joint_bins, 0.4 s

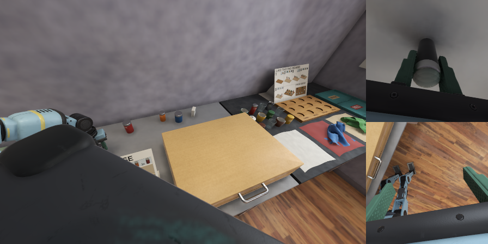R joints -15 127 26 94 124 -87 18, 409 -434 1237, 0 0 -100, 0 -100 0, 110. L joints 88 97 -115 95 88 -56 56, 244 621 867, 0 0 -100, 84 -54 0, 34. Torso joints 518. Base. Head 26 43. Camera 85 36 1448, 66 32 -68, 43 -90 0

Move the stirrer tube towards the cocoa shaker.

128 128 128 128 128 128 128 255 128 128 128 128 129 128 127 124 128 128 128 128 128 128
